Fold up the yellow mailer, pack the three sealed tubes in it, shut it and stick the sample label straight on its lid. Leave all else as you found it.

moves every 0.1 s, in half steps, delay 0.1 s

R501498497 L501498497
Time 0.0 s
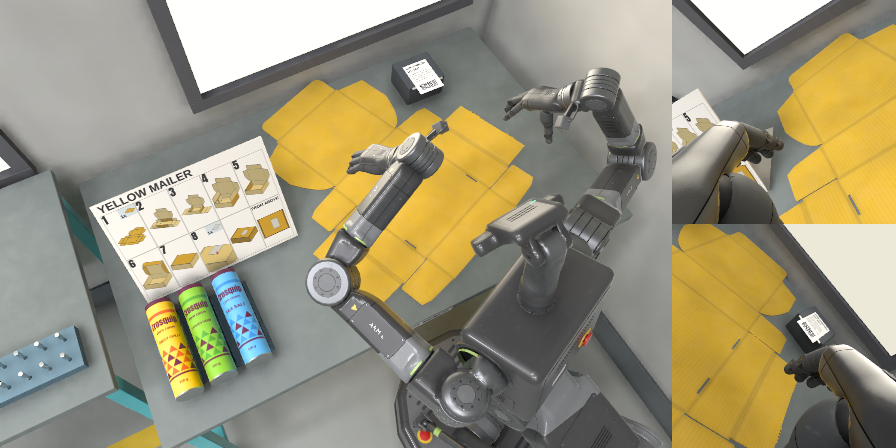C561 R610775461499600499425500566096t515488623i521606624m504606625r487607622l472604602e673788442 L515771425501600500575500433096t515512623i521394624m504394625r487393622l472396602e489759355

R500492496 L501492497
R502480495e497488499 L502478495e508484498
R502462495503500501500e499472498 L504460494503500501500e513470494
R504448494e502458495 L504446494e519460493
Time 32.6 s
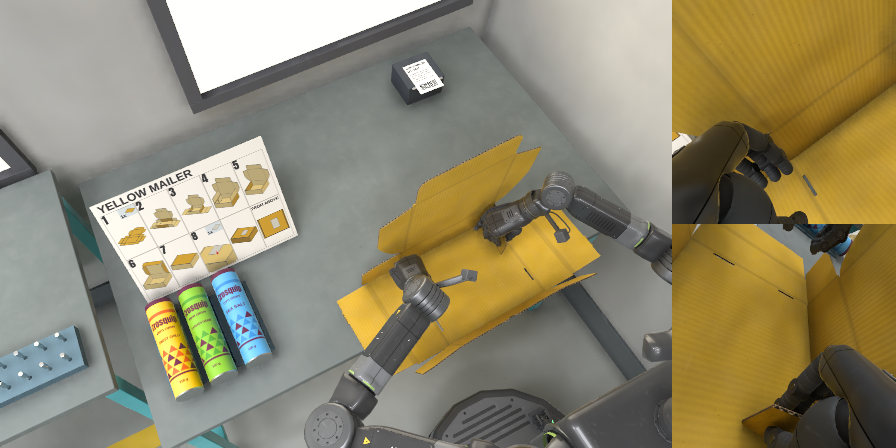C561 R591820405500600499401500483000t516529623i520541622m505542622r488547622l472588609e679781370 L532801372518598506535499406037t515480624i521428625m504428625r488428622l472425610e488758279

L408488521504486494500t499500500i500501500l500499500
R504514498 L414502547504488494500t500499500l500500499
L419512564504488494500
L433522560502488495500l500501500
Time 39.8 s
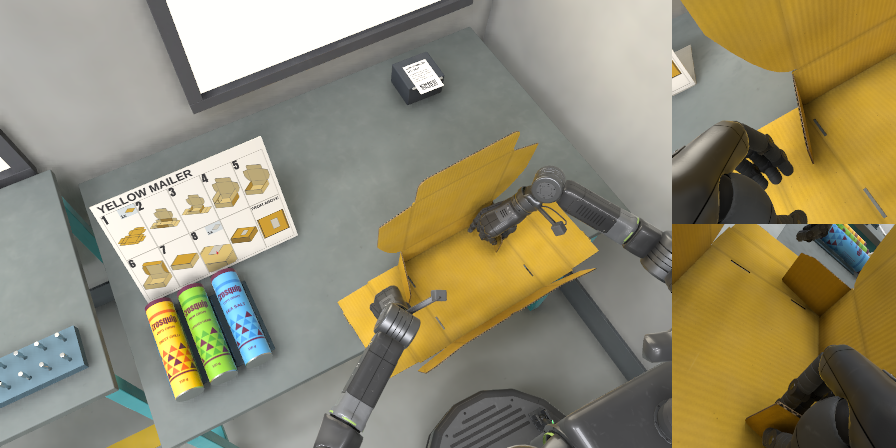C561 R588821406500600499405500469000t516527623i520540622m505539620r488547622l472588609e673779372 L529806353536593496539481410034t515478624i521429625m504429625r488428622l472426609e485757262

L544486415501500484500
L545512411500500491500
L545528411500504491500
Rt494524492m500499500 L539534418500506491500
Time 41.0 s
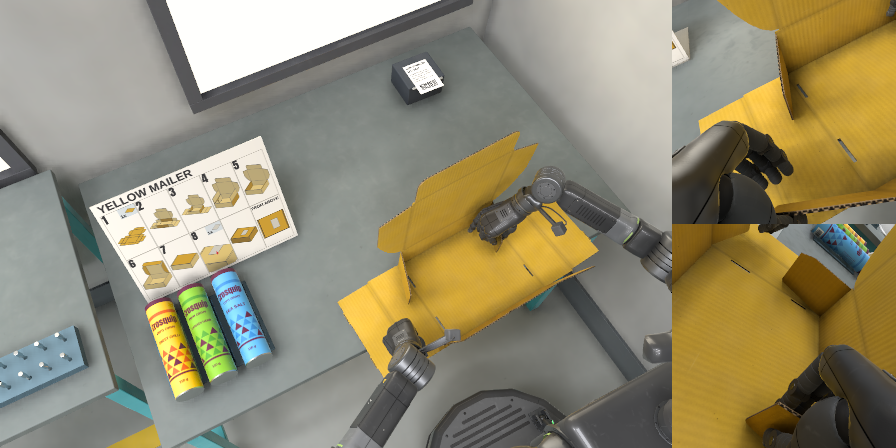C561 R588821406500600499405500469000t516527623i520540621m505539621r488547622l472588609e673779372 L533815345534594500542485411035t515479625i521429625m504429625r488428622l472426609e486760258

L540482596494500511500
L563486583494500511500
L586494566494500511500
L600498548496500511500t501498499m500498500e552528608
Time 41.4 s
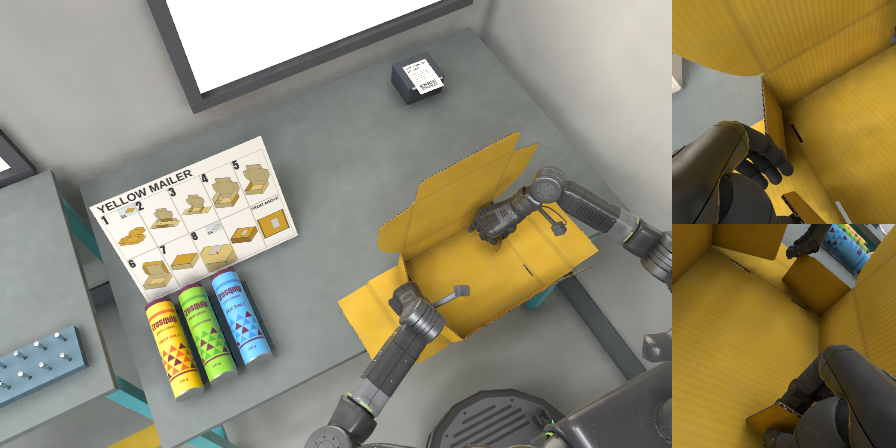C561 R588821406500600499405500469000t516527623i520540621m505539621r488547622l472588609e673779372 L539812361528596496543484411034t514479625i521429625m504430625r488428622l472426609e490766276

L602506521e550526583
L599510496499500503500e545528559
R504516498 L590514476t501500500m501499500e539530537
L581514469500502500500
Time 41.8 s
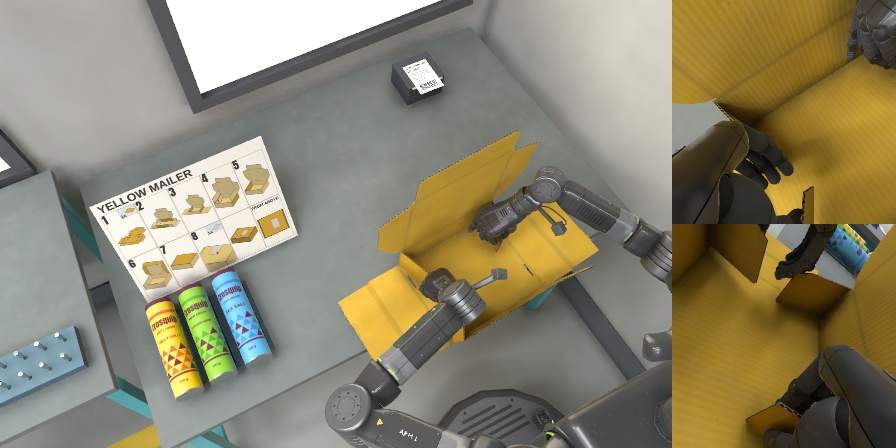C561 R588821406500600499405500469000t515527623i520540621m505539621r488547622l472588609e673779372 L557813366523597494544484412032t515476624i521429625m503429625r488428622l472426609e500772293

L547510478t501501501
L519504489
Lt501501501m500501500
L496496500501500502500
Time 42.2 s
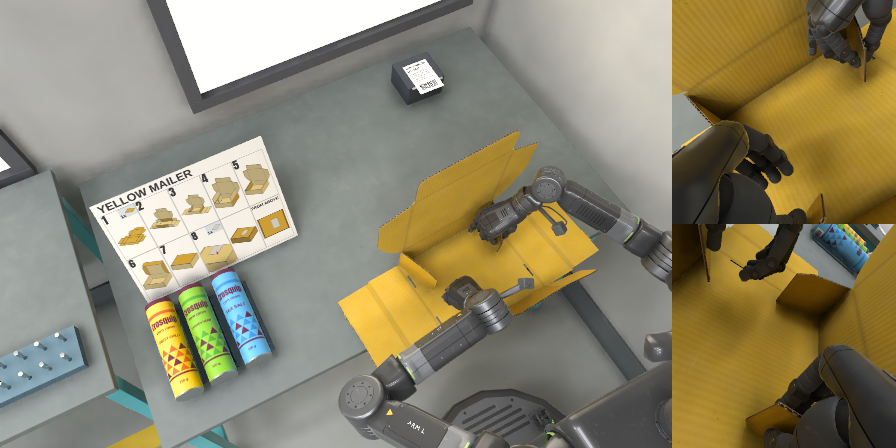C561 R588821406500600499405500469000t515527623i520540621m505539621r488547622l472588609e673779372 L568815362523597494544484411033t515477624i521429625m504428625r488428622l472426609e505775297

L475482507511498508500t500502500
L454466515521496517500t500502500
L449462513527494520500
Rt496524492m500498499 L456468505529494520500t500501500
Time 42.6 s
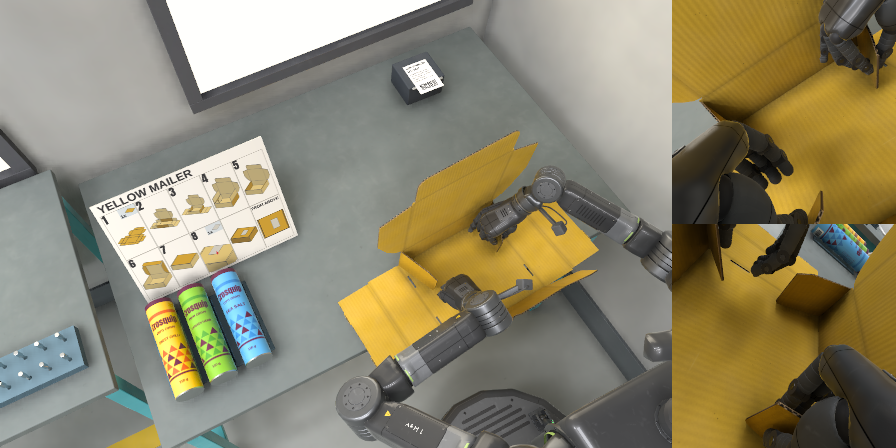C561 R588821406500600499405500469000t515527623i520540621m505539621r488547622l472588609e673779372 L563812363518598501546493411034t516478624i521429625m504429625r488428622l472426609e503774295

L465476496531496519500
L467478491533496518500t499500500
L468480488533494518500e483498468
L465478487530494517500
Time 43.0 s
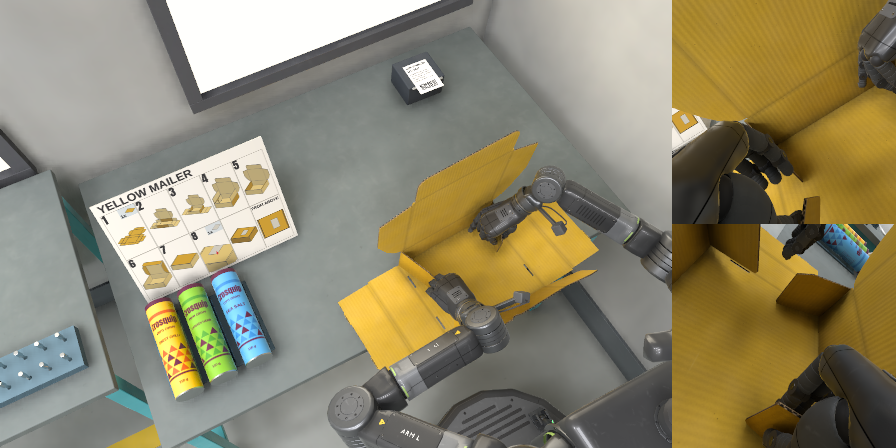C561 R588821406500600499405500469000t516527623i520540621m505539621r488547622l472588609e673779372 L555806364504597522548517414034t515478624i521429625m504429625r488428622l472426609e499773290

L458472480524496513500
L452466472
L460454470495500498500
L483448477480504490500
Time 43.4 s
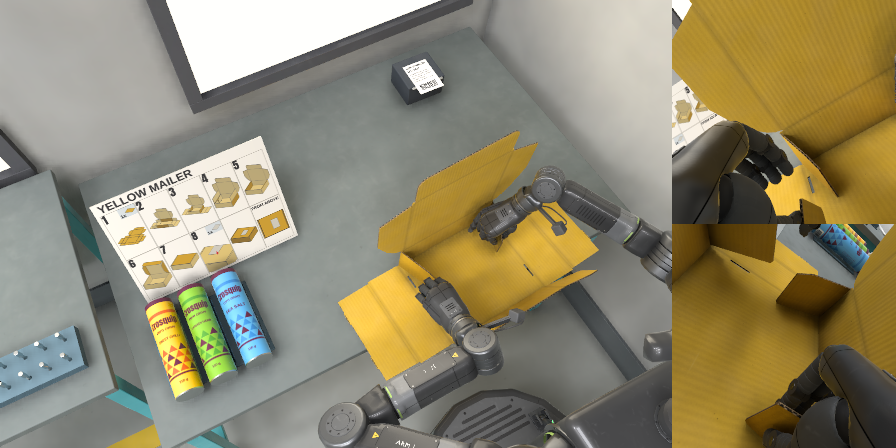C561 R588821406500600499405500469000t516527623i520540621m505539621r488547622l472588609e673779372 L547800361495592538548535420034t515478624i521429625m504429625r488428622l472426609e494770281

L530464484473506484500e499470536
L574488488469506481500e525498572
L603504489469506481500e548518594
L607508492470504483500e559526594
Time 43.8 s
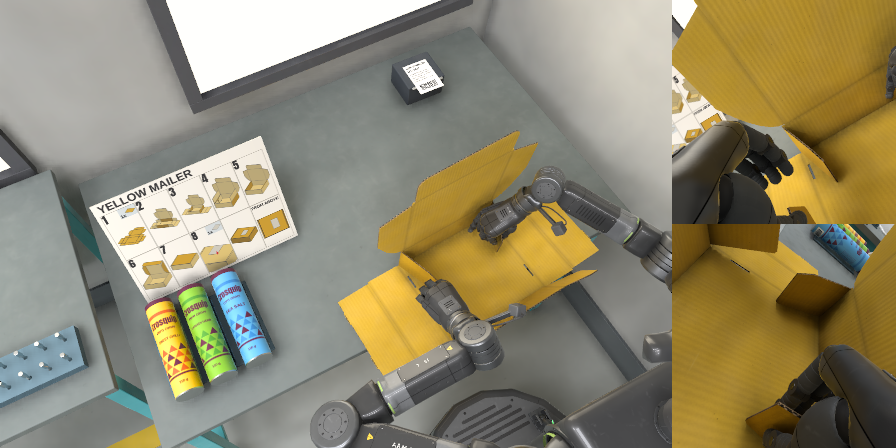C561 R588821406500600499405500469000t516527623i520540621m505539621r488547622l472588609e673779372 L554794355507598520548514413034t515478624i521429625m504429625r488428622l472426609e496766290

L603510494470504483500
L603512494472506482500e567522577
L603514494471506480500e560500576
L598516492472506482500e549476572
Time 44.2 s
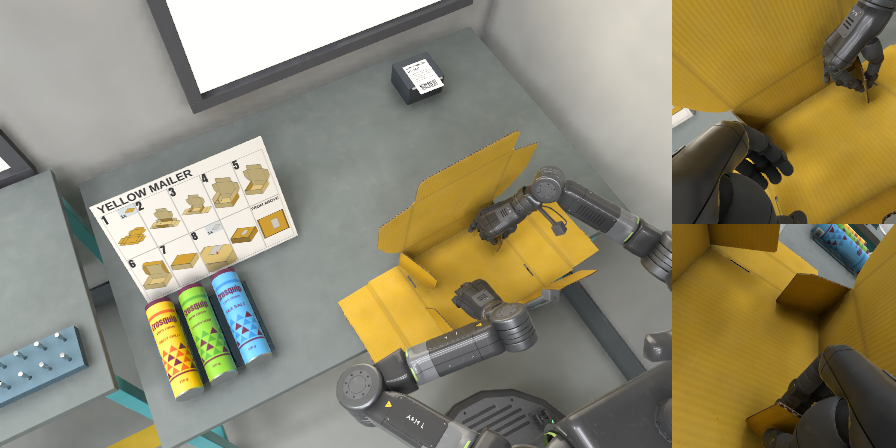C561 R588821406500600499405500469000t516527623i520540621m505539621r488547622l472588609e673779372 L572796353517598503546494411034t515478624i521429625m504429625r488428622l472426609e505770303

L568540484e530490537
L535566480e513520499
R501516497 L503584492499500498500e498536472
L487576515
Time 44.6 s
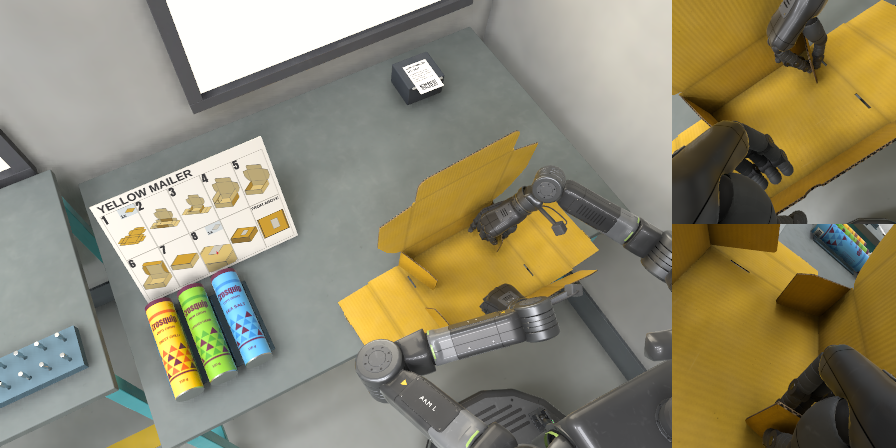C561 R588821406500600499405500469000t516527623i520540621m505539621r488547622l472588609e673779372 L587804350524596490542480412034t515478624i521429625m504429625r488428622l472426609e513769311

L475538540
L470496554
L470476558
L474482549
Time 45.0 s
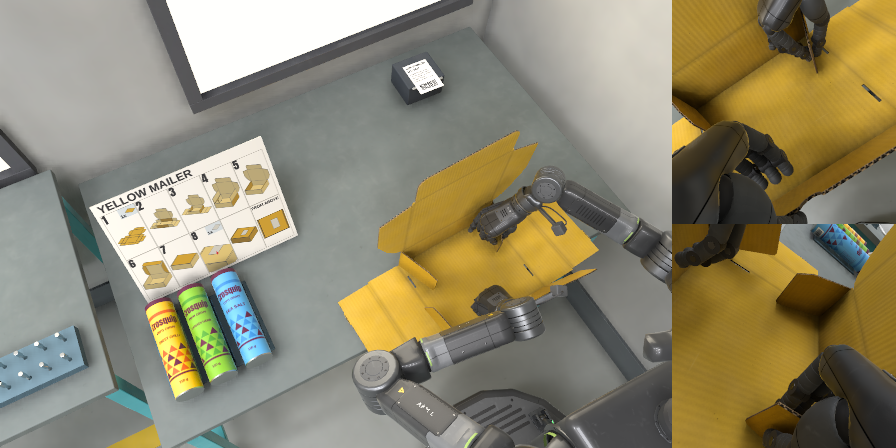C561 R588821406500600499405500469000t516527623i520540621m505539621r488547622l472588609e673779372 L584813356525596489542479412035t514479624i521429625m504429625r488428622l472426609e511772308

L486490531t501498500
R501514497 L495492509
R501504497 L510474480e500488509
R501492497 L518450458t501496499
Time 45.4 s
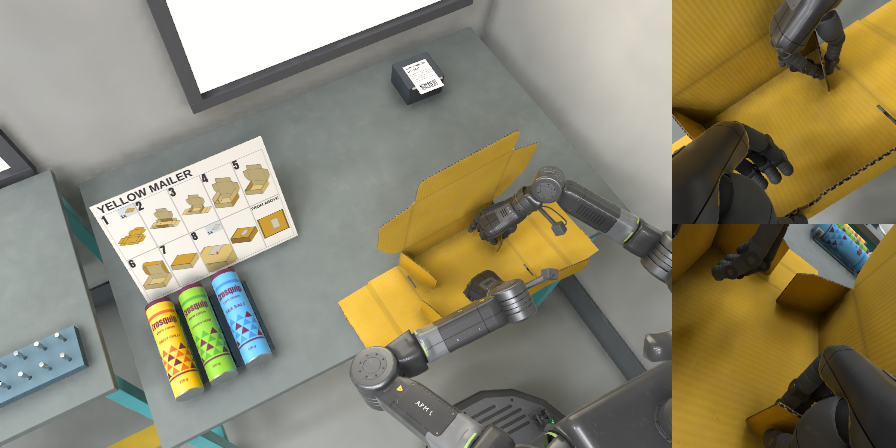C561 R588821406500600499405500469000t515527623i520540621m505539621r488547622l472588609e673779372 L581810362525596489542479412036t515480625i521429625m504429625r488428622l472426609e510769309

R501492497t497524492m500497498 L501426469503500501500t501497499
L477416493506498504500t500499500
L474440506t500501500
L487476501
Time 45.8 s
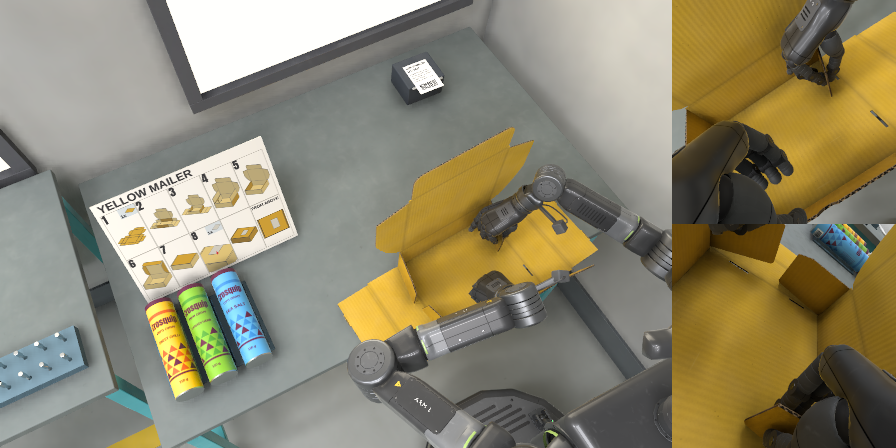C561 R589820406501600499405500469000t515527623i520540621m505539621r488547622l472588609e673779372 L580798358524597492543482412032t515476624i521429625m504429625r488428622l472426609e508764311

R499498498
hold
hold
hold
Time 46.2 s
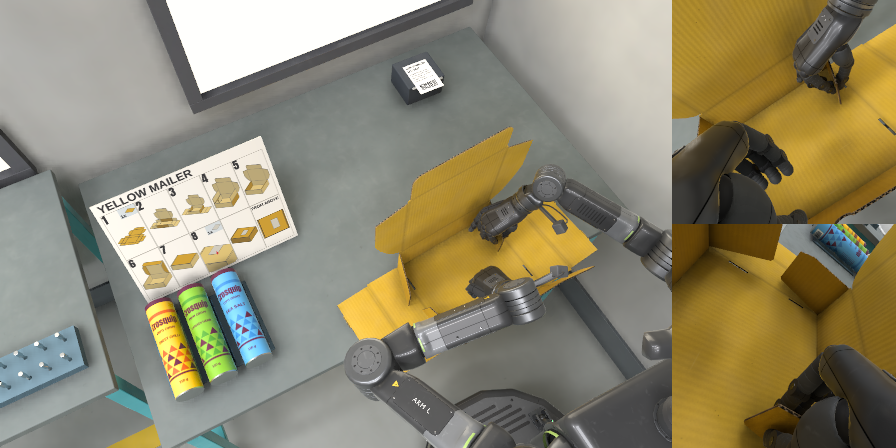C561 R588820406501600498405500469000t515527623i520540621m505539621r488547622l472588609e673779372 L579795359524597492543483412033t515478624i521429625m504429625r488428622l472426609e508762311

hold
L500500496
hold
hold
hold
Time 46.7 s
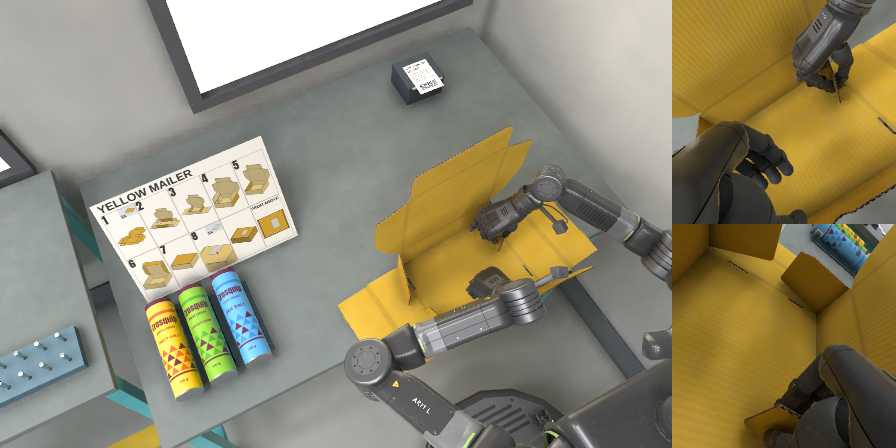C561 R588820406501600499405500469000t515527623i520540621m505539621r488547622l472588609e673779372 L579795358524597492543482412034t515478624i521429625m504429625r488428622l472426609e508763311

R499506498t498524492m500496497 L460498505503500501500t500496500i500504500m500505500r500505500l500505500
R499514498 L420496513505498502500
R499520498 L395496516505496502500t500496500i500504500e433478427
R499522498 L394496514505496502500t500497500m500501500
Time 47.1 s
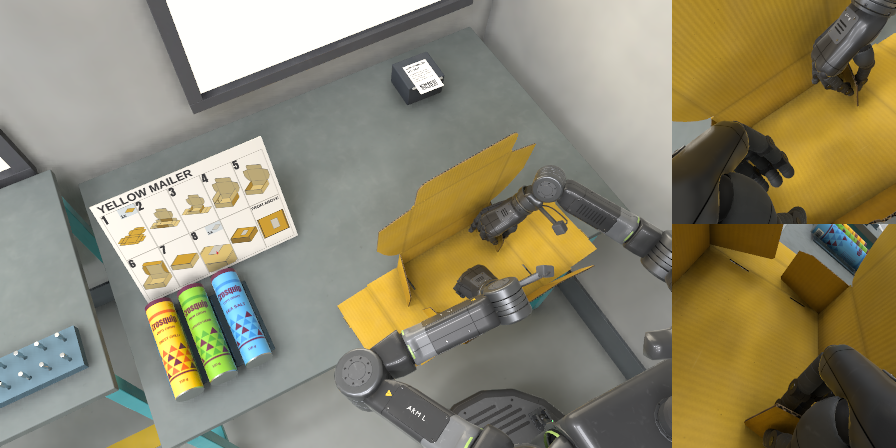C561 R588821406500600499405500469000t515527623i520539621m505539621r488547622l472588609e673779372 L567795361523597495545485412026t515474624i521433625m504434625r488433622l472431609e500760302

L395496516505496502500t500490498i500505499m500502499
Rt503529489i499491495m500499500 L398496519505496502500t500499500i500501500m500501500
R502520499 L396496522507496501500t500494499i500504500m500502500
L394498523t500505501i500498501m500499501
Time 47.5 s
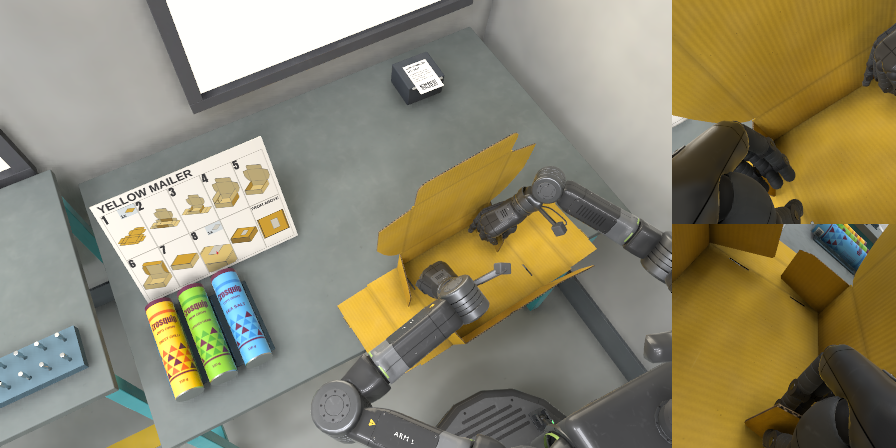C561 R588821406500600499405500469000t516527623i520540621m505539621r488547622l472588609e673779372 L549794364522598499547488412019t515469623i521435625m504435625r488433622l472431609e493758292

L391498522505496502500
L398502519505496502500e478480448
L426530512502498499500i500499500
L457562507496500497500
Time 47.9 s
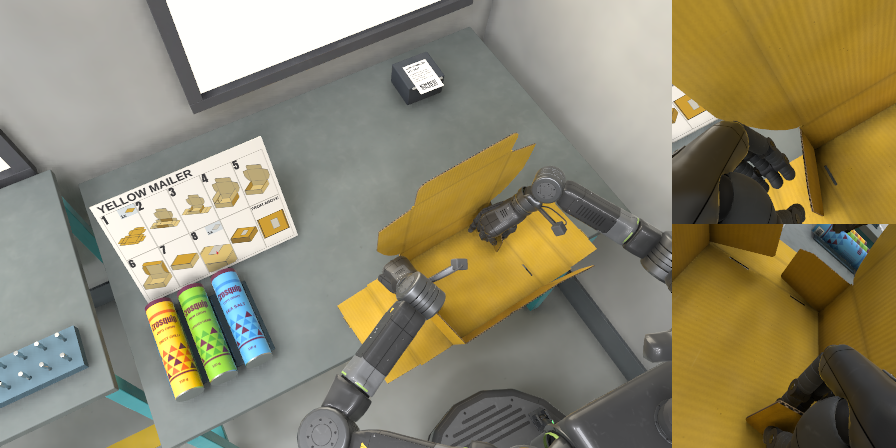C561 R588821406500600499405500469000t516529623i520542622m505541622r488547622l472588609e673779372 L526796368521598502549491413024t515473624i521434626m504434625r488433622l472431609e486754278

L485588505494502496500
L504588505
L541562507498500501500
L575528514499500503500
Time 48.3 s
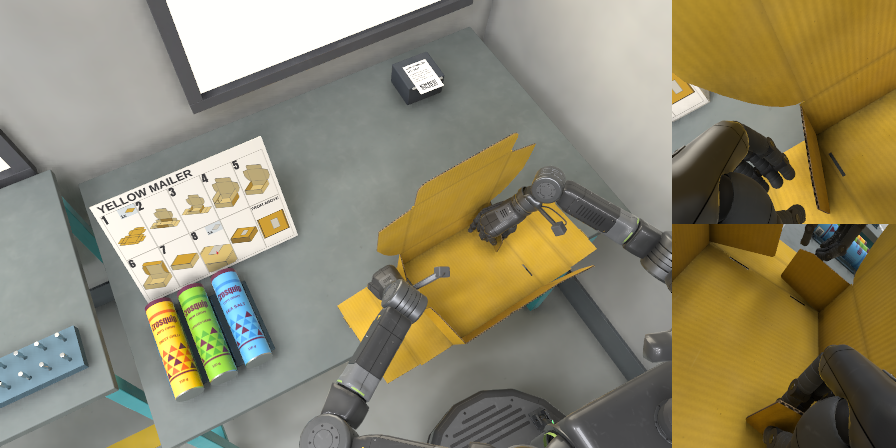C561 R588821406500600499405500469000t516529623i520542622m505541622r488547622l472588609e673780372 L527812368523597499548488413024t515473624i521434626m504434625r488433622l472431609e489761278

L594508531503498505500e536526572
L594506547508498507500e543526579
Rt502525491i498487493m500497498 L584508562512498508500e548528579
L567508568513498509500t500499500e551526571
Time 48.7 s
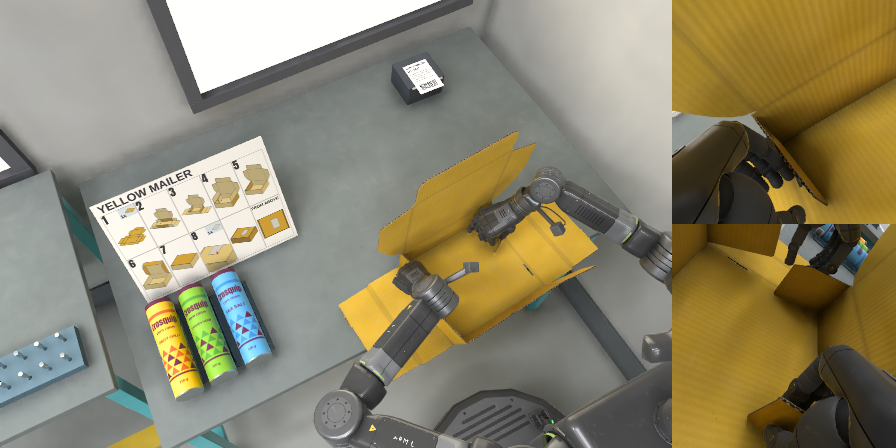C561 R588822406500600499405500469000t517530622i520543623m505541622r488547622l472588609e672780372 L543814376519598503550493413024t515473624i520434625m504434625r488433622l472431609e496766292

L547506568510500507500i501499500e544518561
L528504560506500504500i501499500e535508548
L513504538
hold
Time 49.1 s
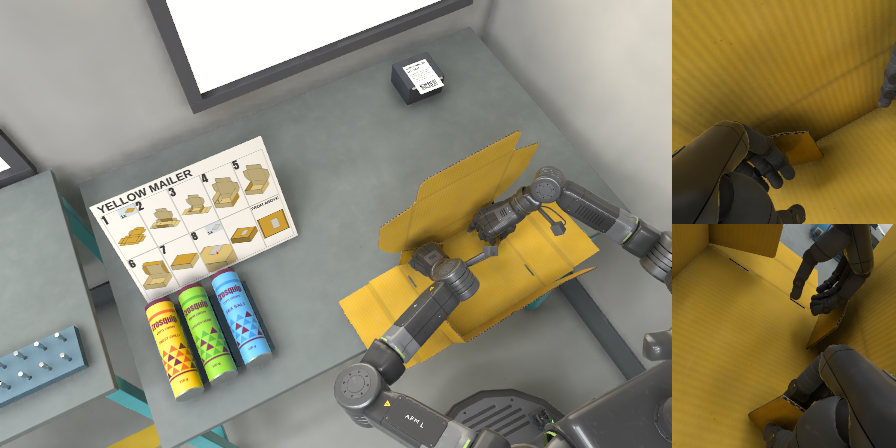C561 R588822406500600499405500469000t518531622i521544623m505541622r488547622l472588609e672780372 L550816388516598508550499413024t515473624i521434625m504434625r488433622l472431609e503769301

hold
L497494493m500498500
L487480467i499500500
L472464436
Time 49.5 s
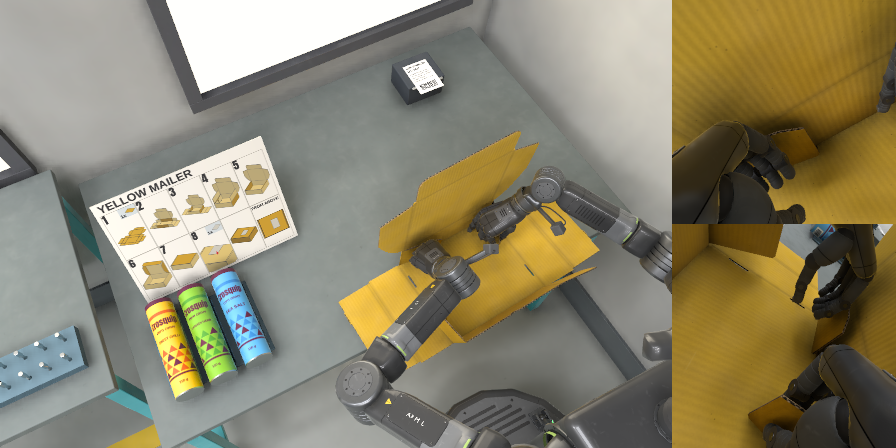C561 R588822406500600499405499469000t518531622i521544623m505541622r488547622l472588609e672780372 L549814386516598508550499413024t515473624i521433625m504434625r488433622l472431609e502768300

L460450424494500496500
L454440429488502492500
L452426445489502494500m500501500
L455420461e463446462
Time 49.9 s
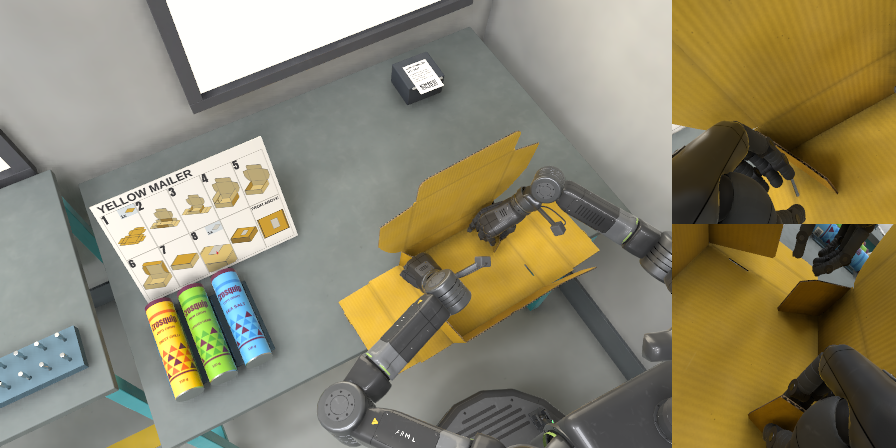C561 R588822406500600499405500469000t518531622i521544623m505541622r488547622l472588609e672780372 L542805374518598504549494413024t515473624i521433625m504433625r488433622l472431609e495764292

L472444478
L488474492
hold
hold
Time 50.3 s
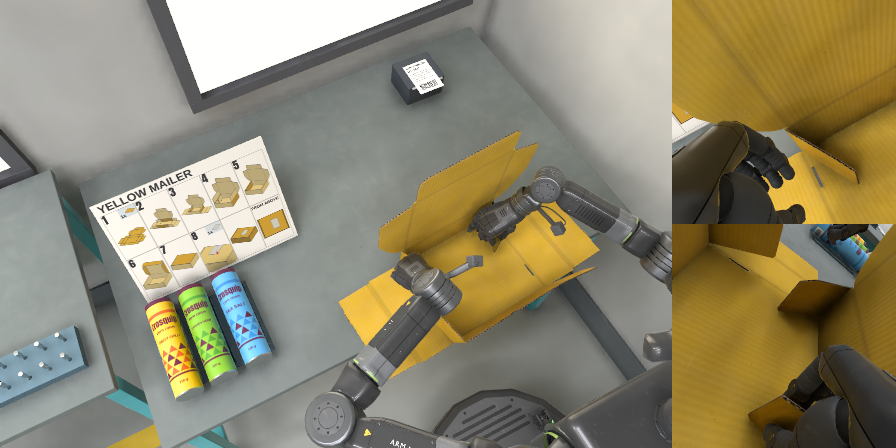C561 R588822406500600499405500469000t518531622i521544623m505541622r488547622l472588609e672779372 L537796370519598503549493413024t515473624i521433625m504434625r488433622l472431609e490757286

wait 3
Rt500524491i497484491
hold
hold
Le504516500
L503498501e514542498
Le525564497
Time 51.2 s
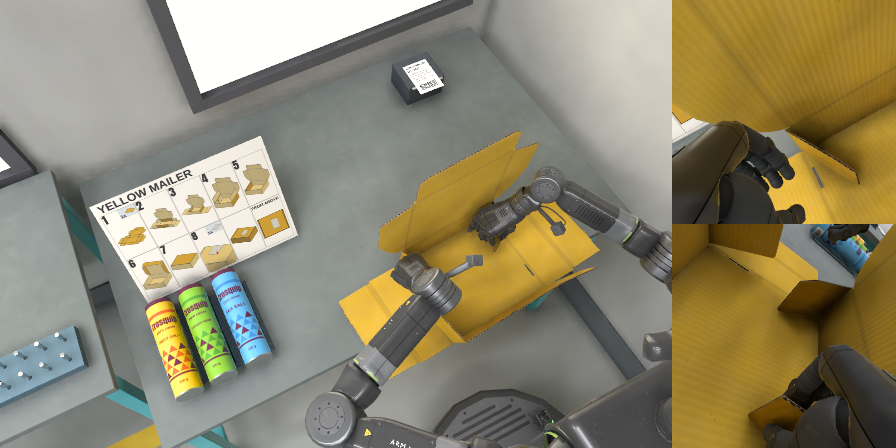C561 R588822406500600499405500469000t517531622i521544623m505541622r488547622l472588609e672780372 L537796370519598502549493413024t515473624i521433625m504434625r488433622l472431609e490758287

Le532572498
L500500500e537574498
Le544574499
Le549572501
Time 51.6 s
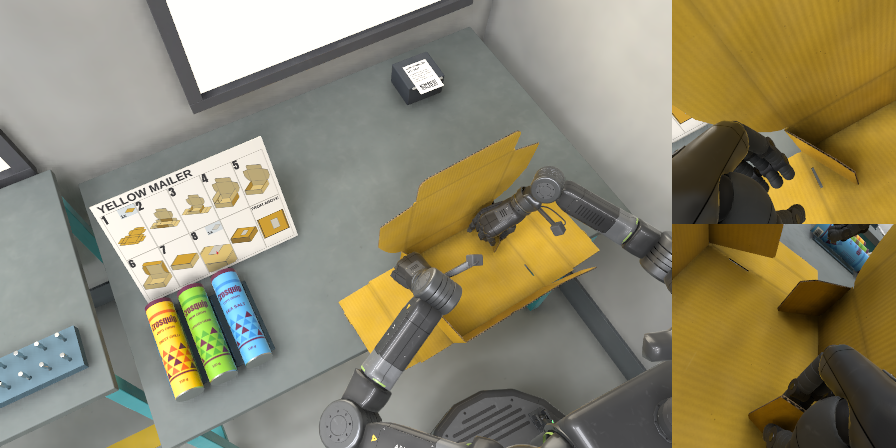C561 R588822406500600499405500469000t517531622i521544623m505541622r488547622l472588609e672780372 L537796370519598502549493413024t515473624i521433625m504434625r488433622l472431609e498774286

Le557572504
Le561568507
Le566564509
Le559550508
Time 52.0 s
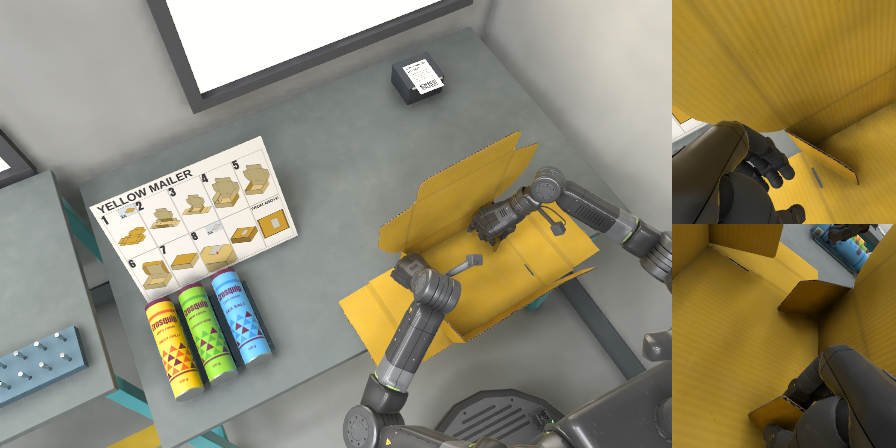C561 R588822406500600499405500469000t517531622i521544623m505541622r488547622l472588609e672780372 L537796370519598502549492413024t515473624i521433625m504434625r488433622l472431609e510788287

hold
hold
L499500498
hold
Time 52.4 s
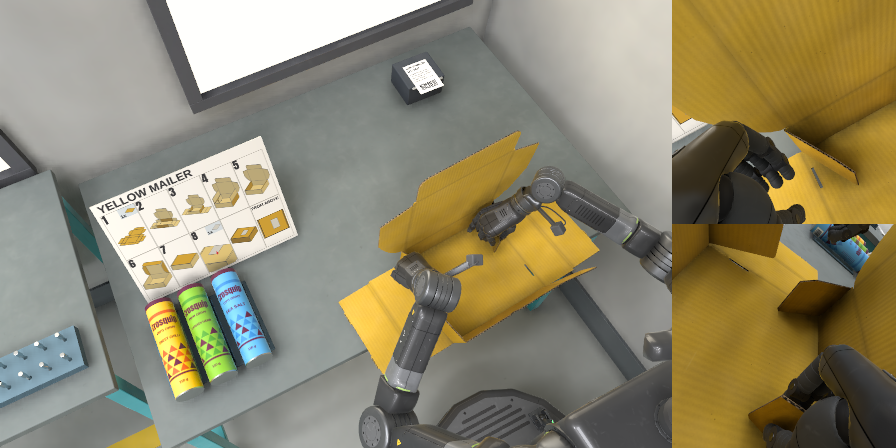C561 R588822406500600499405500469000t517531622i521544623m505541622r488547622l472588609e672780372 L537796370519598502549493413024t515473624i521433625m504434625r488433622l472431609e515791288

hold
R505502496 L491492456500512500500t500504500i500497500m500496500r500496500l500496500
R506490495 L477488413500524500500t500509500i500491500m500491500r500491500l500491500
R505488496 L468488389500532500500t500514500i500486500m500486500r500486500l501488500
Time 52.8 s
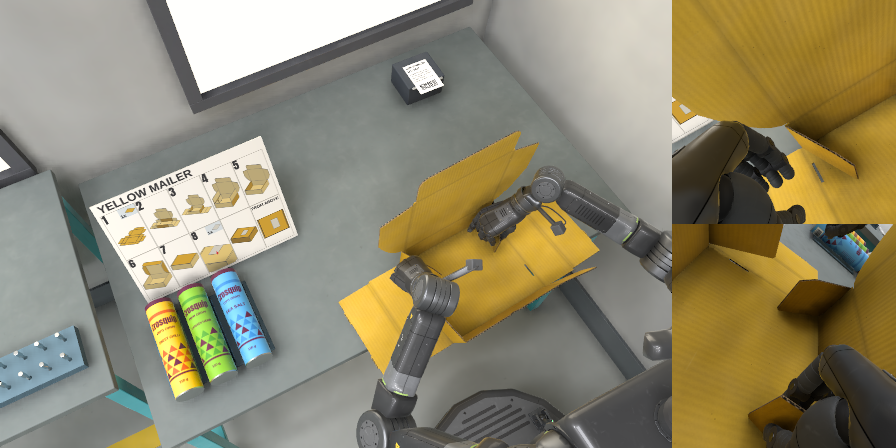C561 R588821406500600499405500469000t517531622i521544623m505541622r488547622l472588609e672779372 L536796365519598501545493411027t515474624i521432625m504432625r488431622l472429609e513791286

L467494396499536498500t500517500i500483500m500484500r500484500l500483500
L462502414496538497500t500518500i500483500m500483500r500483500l500486499
L455512433496540495500m500488500
L451516443495540494500l500495498e475476417
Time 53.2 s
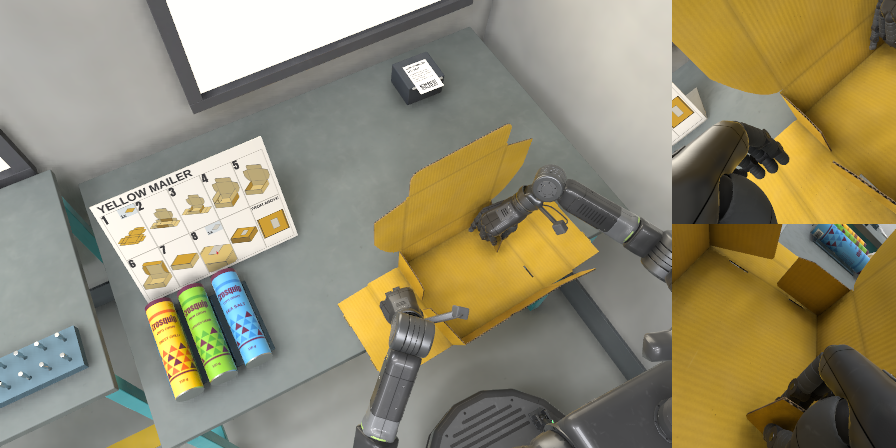C561 R588820406500600499405500469000t517531622i521544623m505542623r488547622l472588609e673779372 L528796345520598495519491402071t515496624i521410626m504411626r488410622l473410609e503788260

R502500499 L450518444495540494500e480474423
L450516444496540495500e484472432
L450516444496540495500e486470441
L451516446496542495500
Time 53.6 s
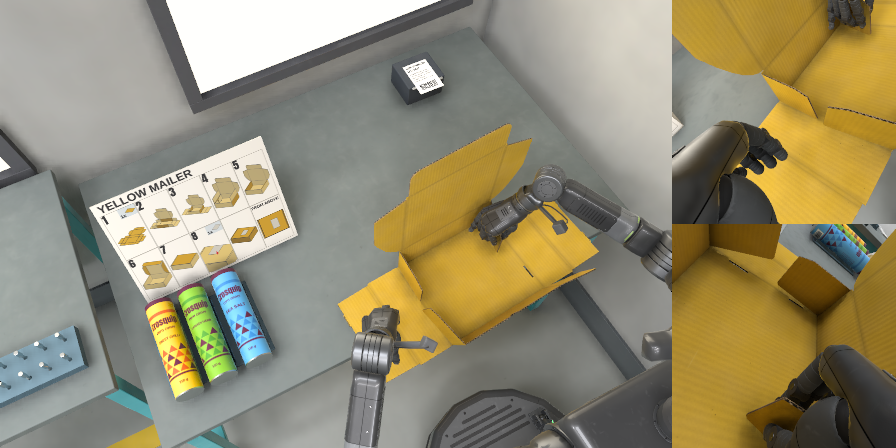C561 R589820406500600499405500469000t517531622i521544623m505542623r488547622l472588609e673779372 L519799335521597487494488401075t515498624i521408626m504409625r488408622l473409609e500784249

L453518447497540495500
L464522451509530496500
L480530452522520496500
L491538451531514496500
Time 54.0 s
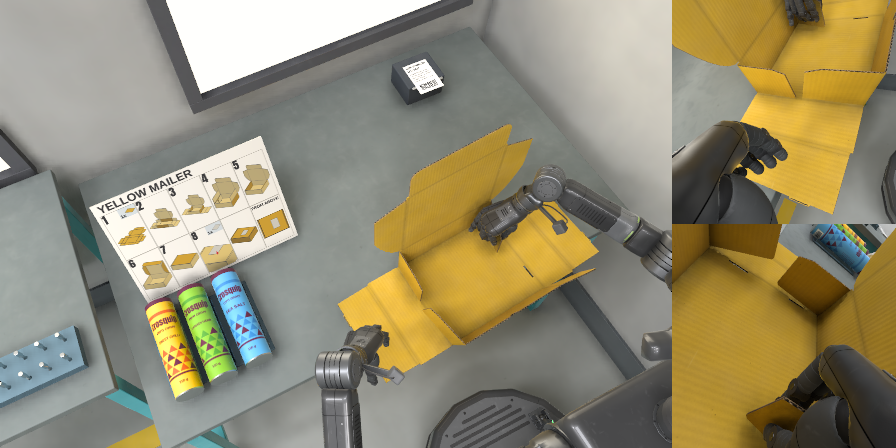C561 R588820406500600498405500469000t517531622i521544623m505542623r488547622l472588609e673779372 L511804324521597488469495405075t515498624i521408626m504408625r488408622l473409609e501780234

L495540452536510497500
L495540452540508495500
L495540452540506497500
R500502500 L495540452539506498500
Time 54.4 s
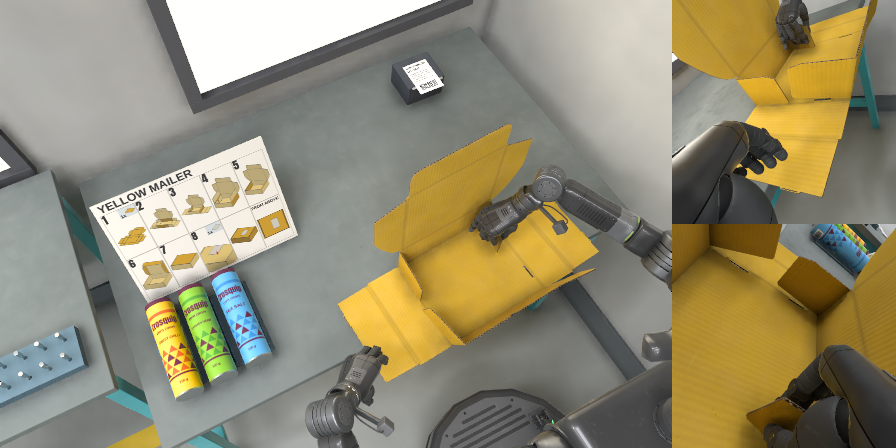C561 R589820406500600499405500469000t517531622i521544623m505542623r488547622l472588609e673779372 L510811317524597509464517408075t515498624i521408626m504408625r488408622l473409609e512786222

R500506500 L496544453539508498500
L496546458540508495500
L498550463540504495500
L504560476537498494500
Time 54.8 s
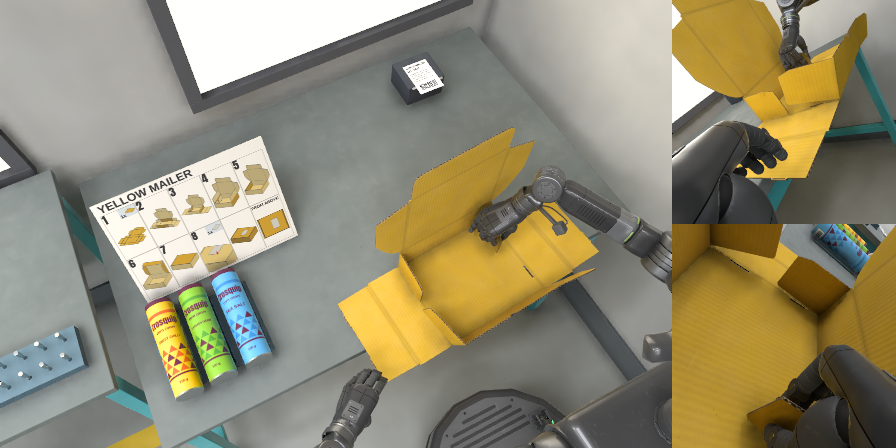C561 R588821406500600499405500469000t517531622i521544623m505542623r488547622l472588609e673779372 L509820308528589537462546420075t515498624i521408626m504408625r488408622l473409609e534795214

L510570489536492492500
L514574496537488489500
L514574498537488489500
L515576500535488490500
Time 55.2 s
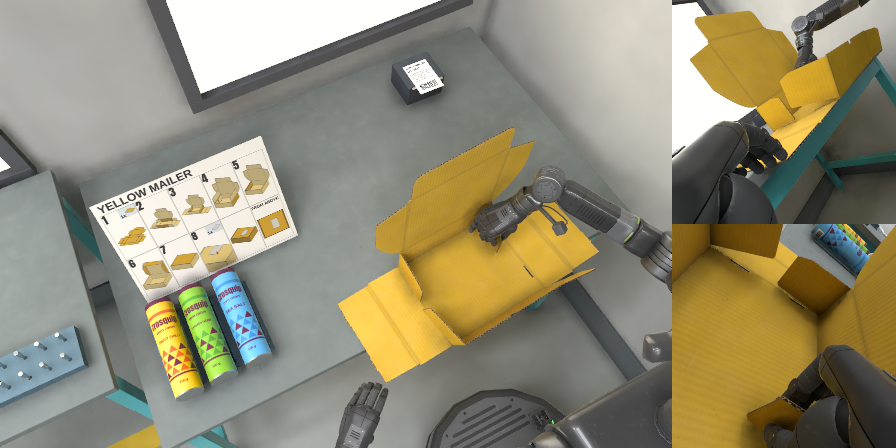C561 R588821406500600499405500469000t517531622i521544623m505542623r488547622l472588609e673779372 L511832307530576558470565430075t515498624i521408626m504408625r488408622l473409609e545801217

L516570506533488491500
L518554525525490493500
L518532549514494496500
Rt500523491m500495497 L519512570506498499500e495512531
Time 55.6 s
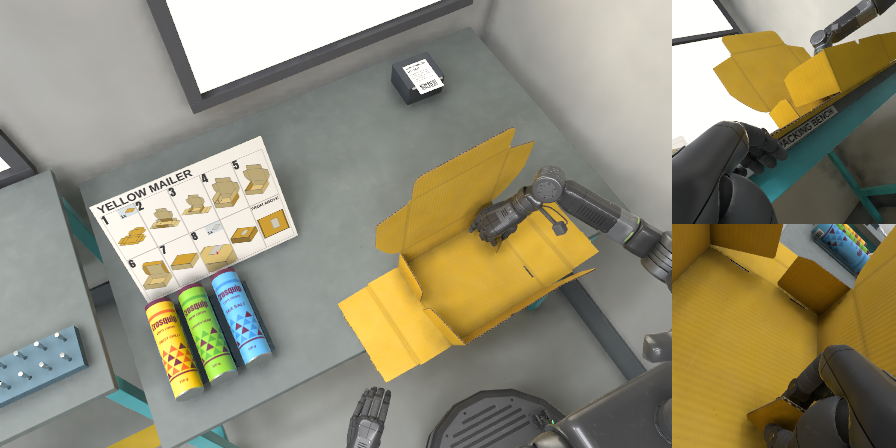C561 R589821406500600499405500469000t517531622i521544623m505542623r488547622l472588609e673779372 L514844312529560575479580444075t515499624i521408626m504408625r488408622l473409609e554808228

L517502574e489506523
L510498550
hold
hold
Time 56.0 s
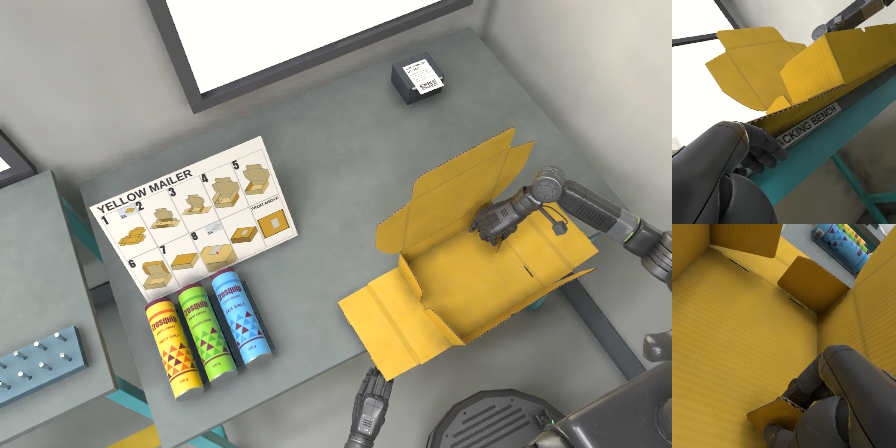C561 R589821406500600499405500469000t517531622i521544623m505542623r488547622l472588609e673779372 L517844322529559576479581445075t515498624i521408626m504408625r488408622l473409609e553809232

hold
L500462496496500502500
L501424493493500503500
L505402496489504505500
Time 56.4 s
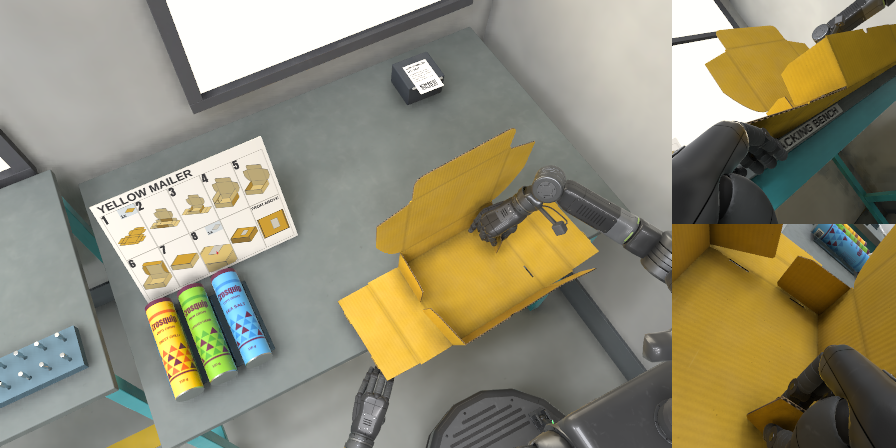C561 R588821406500600499405500469000t517531622i521544623m505542623r488547622l472588609e673779372 L517840321528560575478580444075t515498624i521408626m504409625r488408622l473409609e553809231

L511404504486508504500m500499500
L517408518486514504500
L524412528489516505500
L528414537489518505500m500499499
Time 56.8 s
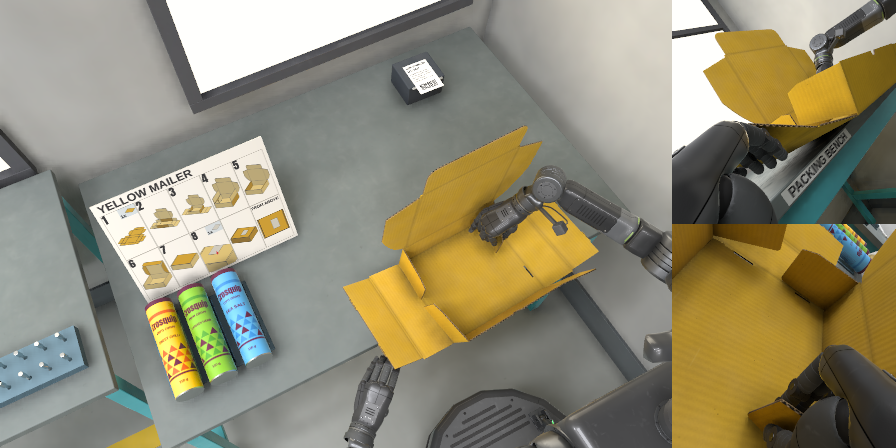C561 R589820406500600499405500469000t517531622i521544623m505541623r488547622l472588609e673779372 L520820323531568566471573438075t515499624i521408626m504409626r488408622l473409609e548804222

L531416543489520505500
L532424560490526507500m500498499e411488532
R500504500 L533438571488530508500
R500500500 L532450582487532510500
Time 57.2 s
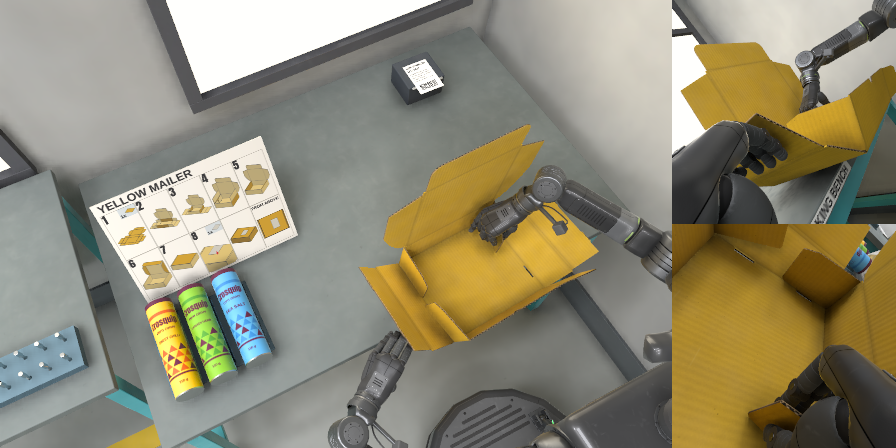C561 R589820406500600499405500469000t517531622i521544623m505541623r488547622l472588609e673779372 L526807332537574556459568438075t515498624i521408626m504408625r488408622l473409608e537803225

R501496502 L533456584487532510500m500499500
Re502492504 L535462585491534509500
L539466583493534508500m500499501
L539476583494536507500
